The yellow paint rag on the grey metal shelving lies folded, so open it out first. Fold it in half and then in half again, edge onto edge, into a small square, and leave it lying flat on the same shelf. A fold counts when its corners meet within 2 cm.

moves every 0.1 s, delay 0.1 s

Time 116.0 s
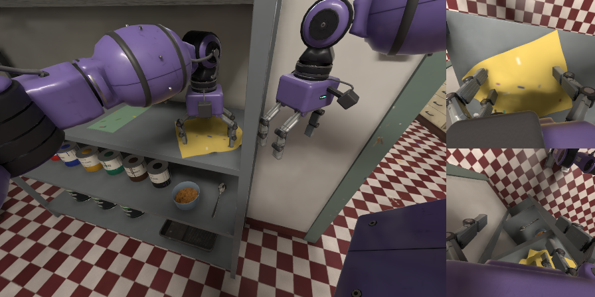C539 R544563339500600500412500452128e611486289 L488575357501600500400501498127e435523291

L494498499501508501500
L496494499502503500490
L496490497505500497490
L493488495508500495470
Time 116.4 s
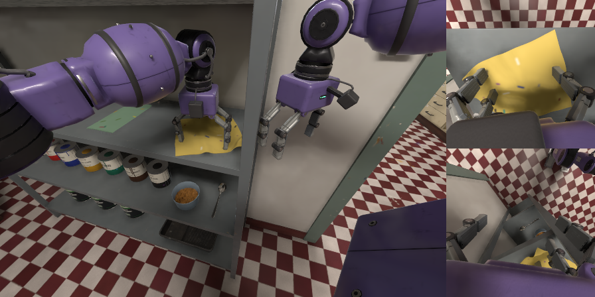C539 R544563339500600500412500452128e611486289 L486573356501600503400501508125e431522289

L490488493511500494500
L489487493513500493474
L489486492514500493500
L489487492513500493481
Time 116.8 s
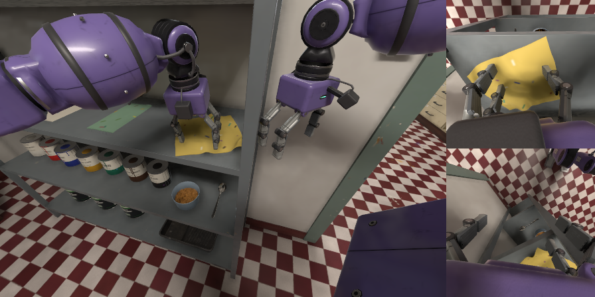C539 R544563339500600500412500452128e611486289 L482567353510597521401509508082e414522281

L490488493511500493500
L492491495509500495500
L496495497505501497500
hold
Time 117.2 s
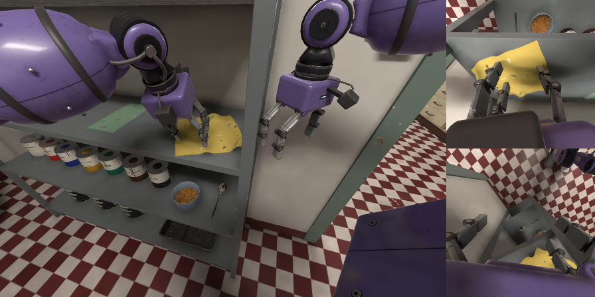C539 R544563339500600500412500452128e611486289 L478563350518591536402515510070e404524274

hold
hold
L511501507497505500504
L522501514494510499508
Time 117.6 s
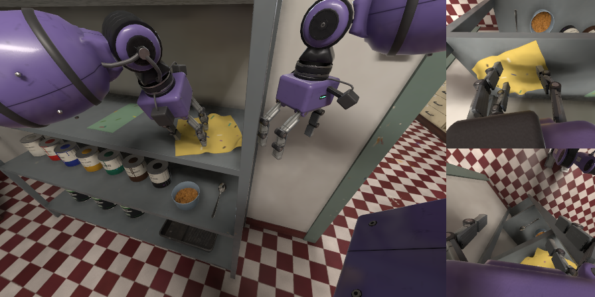C539 R544563339500600500412500452128e611486289 L478563351519591536402516512070e406524276

L529502519492513499500
L531502520491514499513
L532502520491515499500
L531502519492515499507
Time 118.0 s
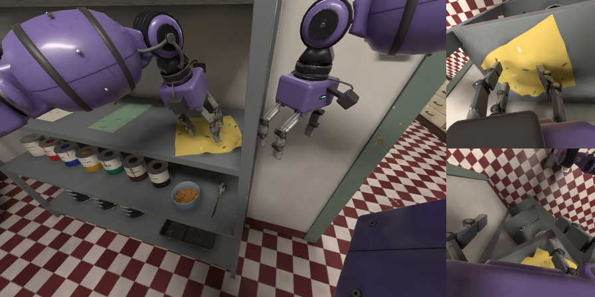C539 R544563339500600500412500452128e611486289 L491563359527595518407521529082e424524287

L527503515493511503500
L521505510495507508500
L516506504496503513500
L512506499497500516500
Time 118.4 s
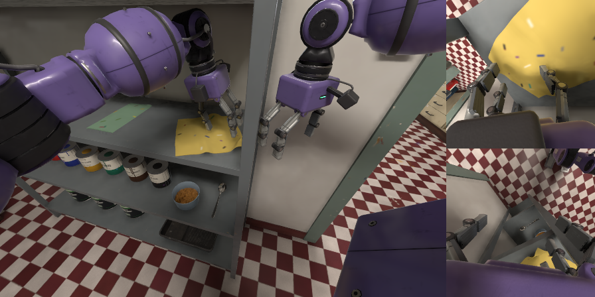C539 R544563339500600500412500452128e611486289 L502565364522598504411518541084e446521293

L509505498499500515500
L506505499499500513500
L503507500499499508500
L502508500
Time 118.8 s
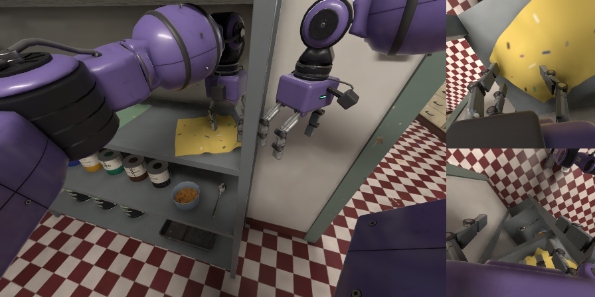C539 R544563339500600500412500452128e611486289 L506568364501600500409501541084e459518294

L500509500
L500509500
L500505502500498500500
L500503504500495500500
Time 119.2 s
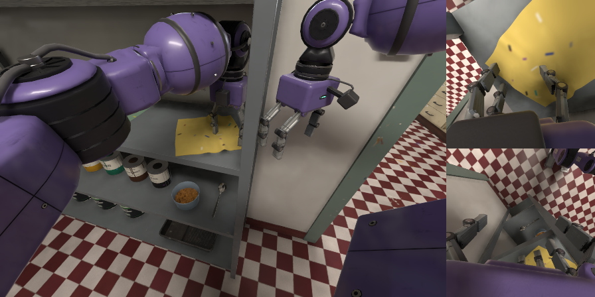C539 R544563339500600500412500452128e611486289 L506571364500600500408500540084e459519295

L500503506500491500500
L500503508500489500500
L499503509501487500500
L499503509501486500500
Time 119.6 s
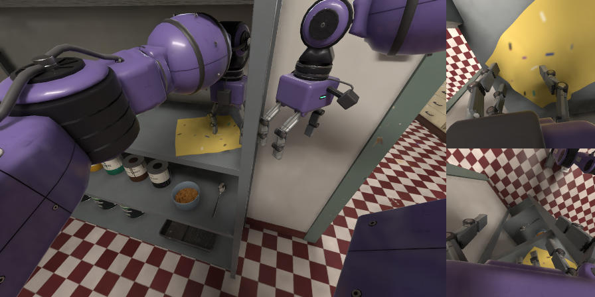C539 R544563339500600500412500452128e611486289 L506571366500600499404501527084e463519295

L499503507501491500500
Le504494499
L500503502500499500507e503490499
L500503504500496500500
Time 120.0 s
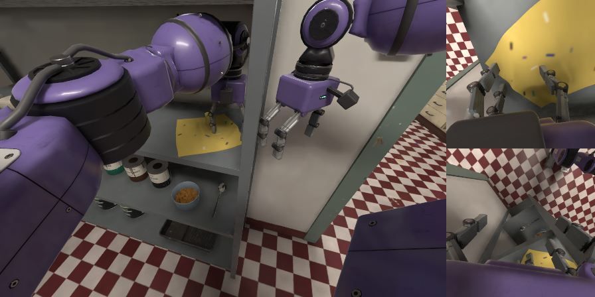C539 R544563339500600500412500452128e611486289 L506571368501600500401501517085e466517294

L500503507501491500514
L501503507501490500500
L500501505500494500500
L501500502500498500500
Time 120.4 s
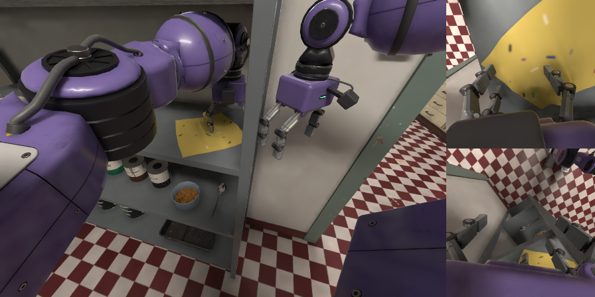C539 R544563339500600500412500452128e611486289 L506572370500600500400500505099e471518294

hold
L500500500
hold
hold
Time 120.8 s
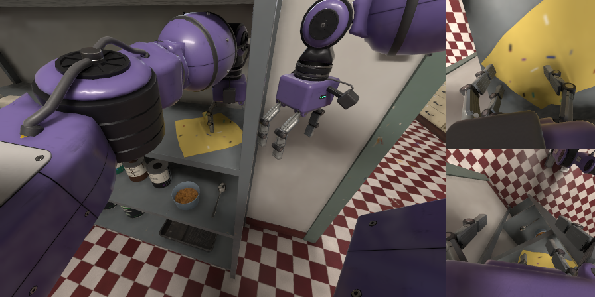C539 R544563339500600500412500452128e611486289 L506572371500600500400500504099e471518294

L497496500501500500500
L494492501502501500500
L489492500504504498500
L486495498507507496500
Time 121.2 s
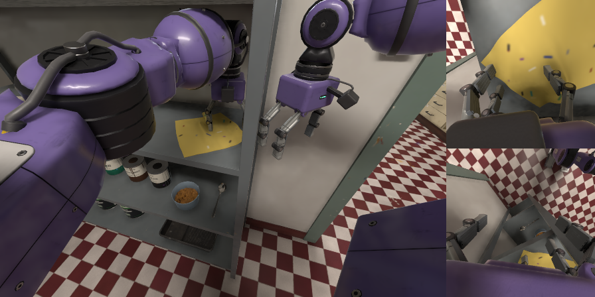C539 R544563339500600500412500452128e611486289 L504570371501600503400500506099e464515294

L481497497509508495500e441491493
L479496496510510495497
L479496495511510494500
L480496495511510494500
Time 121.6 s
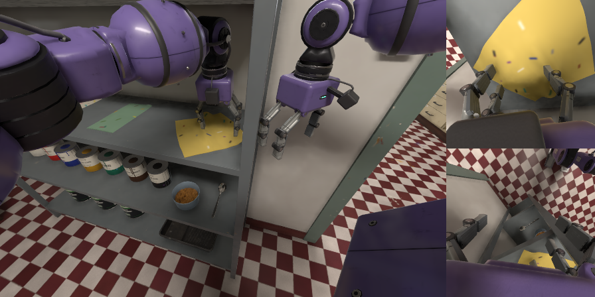C539 R544563339500600500412500452128e611486289 L496568369508598517402505520099e438513290

L480497497507510497500
L480499499502510500500
L481502501496510503500
L480504503492510506500
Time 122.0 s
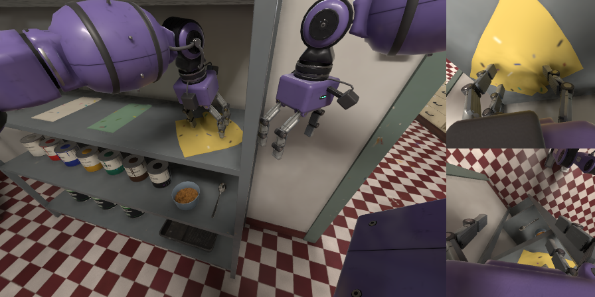C539 R544563339500600500412500452128e611486289 L487567368514596523407506535096e428514287

L481505504490509508500
L482505504490509509500
L484504503491508508500
L486503503492507507500
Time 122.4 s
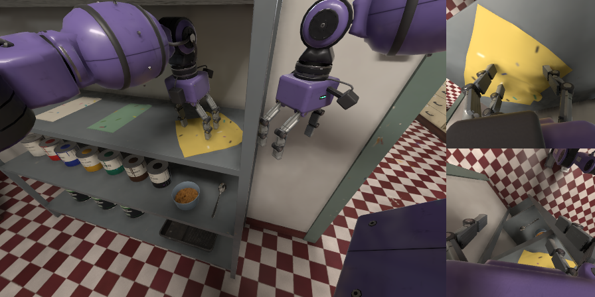C539 R544563339500600500412500452128e611486289 L479569370506600507412502548096e439515291

L491505502495504505500
R500500501500499501495 L496507501498502503500
R500499507501496502500 L498507500
R500497513502492504486 L499505499500499501500
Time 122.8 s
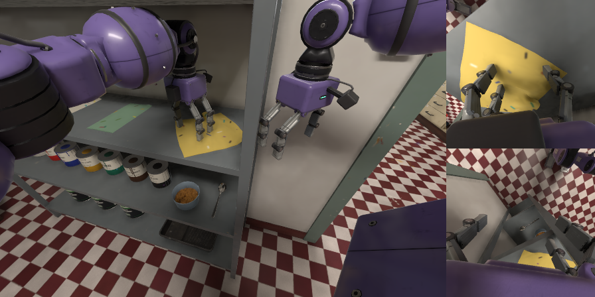C539 R544563339499600500413499450128e611486289 L475571371500600500415500553096e444516292

R500497518502489506500 L498503496500495500500
R500497522503487507480 L496503492500490500500
R499498522505486507500 L494503489500487500500
R496498521507487506492 L494503488500486500500
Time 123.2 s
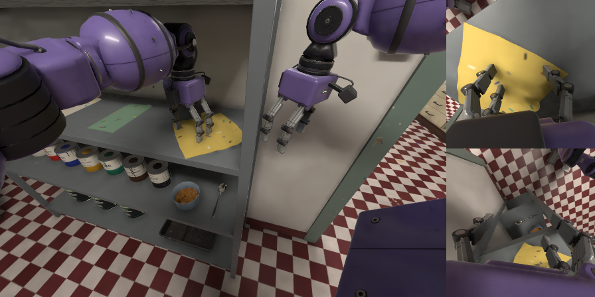C539 R544561348490599503424494436107e613489289 L474572368500600501410500544096e438515291

R493499520509488505500 L495503488500486500500
R491500519511488505491 L496502490499488500496
R491500519512488505500 L497499494500493500500
R491500518512489505492 L498495498501497499490
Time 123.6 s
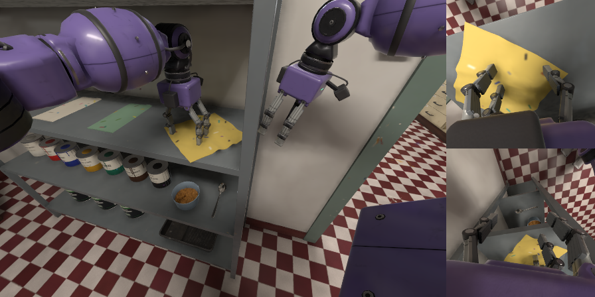C539 R541561356480597514438498421092e614491289 L472572364500600501404500527096e432514289

R489500518511489505500 L494492502504498497500
R488500518511488504489 L490491505508498496480
R483501519510487502500 L485491506511497494500
R478500519509486500488 L484491507512497492484
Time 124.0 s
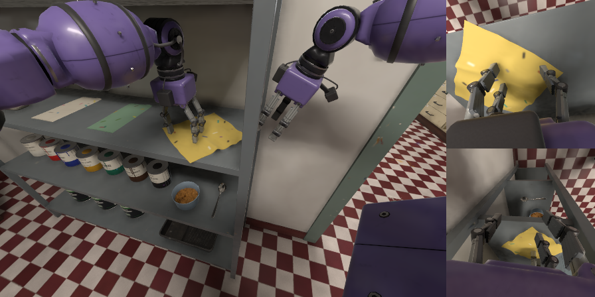C539 R536561364470592525453509412075e615494292 L469568365504599510403502524074e423513285

R475501519508486499500 L483490507513497492500
R474501517507487498493 L483490507513497492490
R478500514506489498500 L486491506511497493500
R484500511504492499500 L489494504508498495500
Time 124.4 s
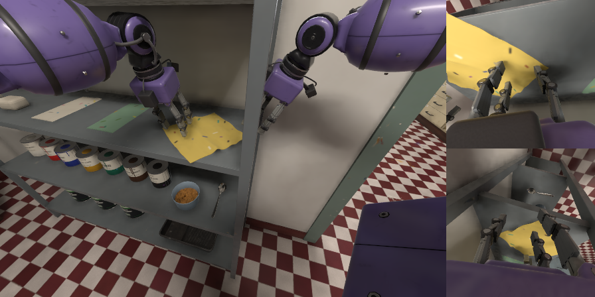C539 R525561372466590528473520406060e612505304 L462564368515595529402509520056e409514277

R492500506502496500500 L494496502505499497500
hold
R500500500
hold
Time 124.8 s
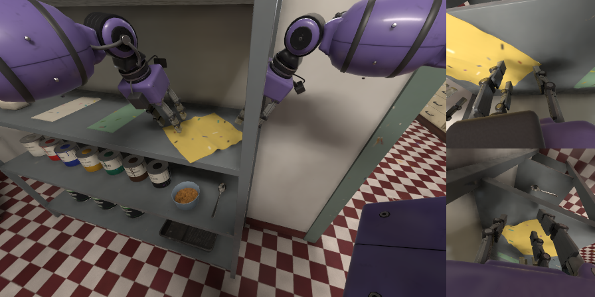C539 R522561374465589529478522405060e611508306 L459563369518592535403511519056e406514275

hold
R500500500
L499502502497500502500
L495505505492500504500
L493507509488500506503
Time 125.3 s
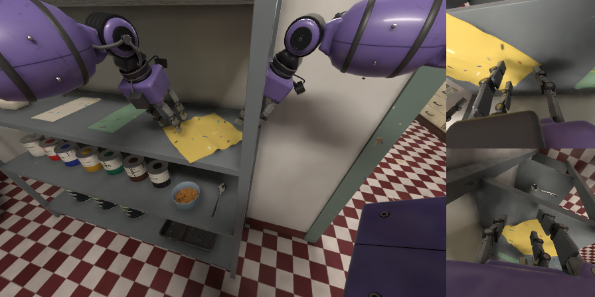C539 R522561374465589529478523405060e612508306 L459563370516593532402510519056e410514278

L493509510485500507500
L493508509485500508500
L493508508486500508500
L494507507489500507500
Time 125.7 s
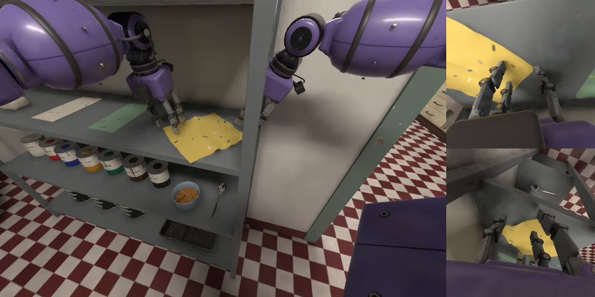C539 R522561374465589529478522405060e611508306 L456567373506599510402505518058e430515288

L496508505492500505500
L497507502496499503500
L499505501
L500503500500500501494
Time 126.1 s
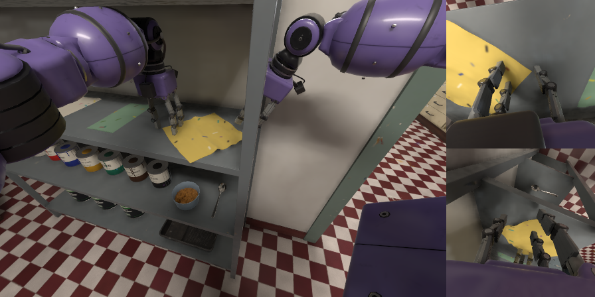C539 R522561374465589529478522405060e611508306 L454570375501600500401501517059e441517292

L502502500
L504502500500500500487
L504502500
L504501500500500501480
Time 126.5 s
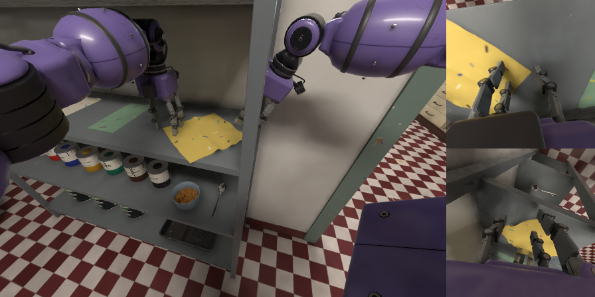C539 R522561374465589529478522405060e611508306 L455570375501600500402501517055e441517292

L504502500
L504502500500500501490
L504502499501500502490
R494501504 L504502499501500502490
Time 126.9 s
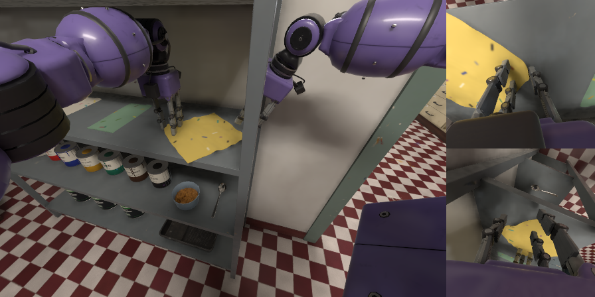C539 R522561374465589529478522405060e611508306 L457570375500600500401500517029e441516292

R485501510500501500500 L505502500500500502500
R478502516499502499500 L505502501500500502490
R474502519 L505502500
R473502520498501499500 L504502499500500501493
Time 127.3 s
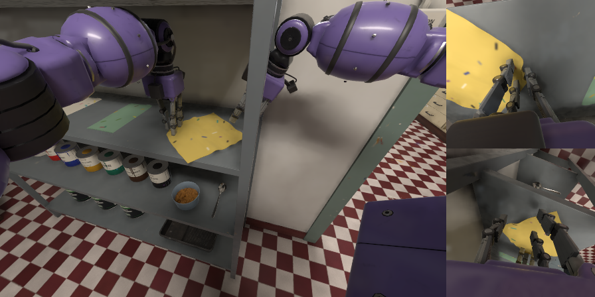C539 R515562379466590528477521405060e604522318 L459570374497600501402497517012e442516292

R474501521498501498500 L504502499500500501496
R475502522498501498500e466518525 L505502500500500501495
R475502522498501497500 L505502500500500500500
R478501521498501497500 L504502499
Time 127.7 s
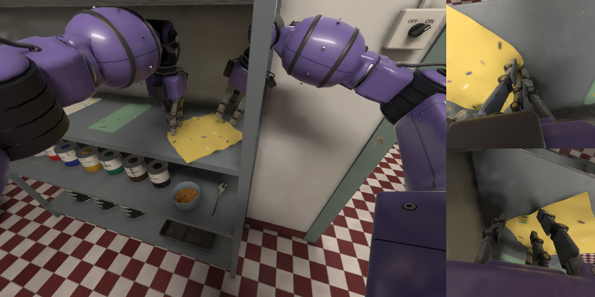C539 R504563389469592525476518405060e588532330 L461571374496600501402496517004e443516292

R480502518498500497500 L503502499
R487501513499500498500 L502500499503500498500
R494501506 L502495499507500493500
L499492497511500491500
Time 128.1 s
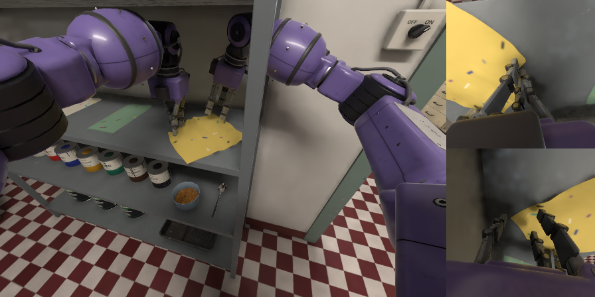C539 R497563395472593522477516404060e578534335 L462571374498600504402498517000e435515290

L499492496513500492500
L500494496514501493500
L501496496514501493500
L500497497510500494500
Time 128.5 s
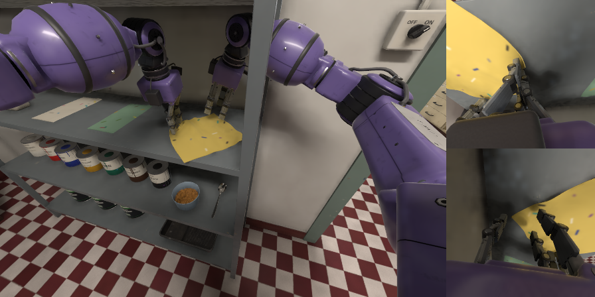C539 R496564395472593523477517404060e578534335 L462568372509597524402505518000e416515281

L500498498
hold
R501500501
hold
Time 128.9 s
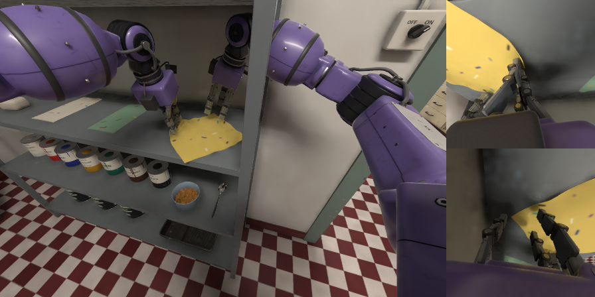C539 R496564395472593523477517404060e578534335 L462567372513595530402508518000e413515280

hold
hold
hold
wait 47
L499495499504500498512
